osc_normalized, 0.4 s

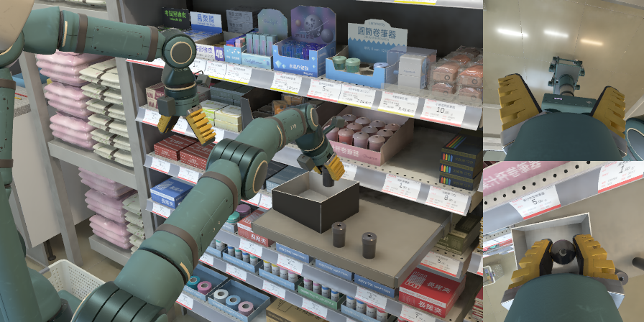R 832 -40 127, 50 -9 -86, -17 -99 0, 29. L 494 107 312, 0 0 -100, 0 -100 0, 87. Camera -276 -734 796, 67 60 -44, 64 -77 -7

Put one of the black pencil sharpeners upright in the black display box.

[0.007, 0.006, -0.004, 0.000, 0.000, 0.000, 0.41, 0.000, 0.000, 0.000, 0.000, 0.000, 0.000, -1.00]
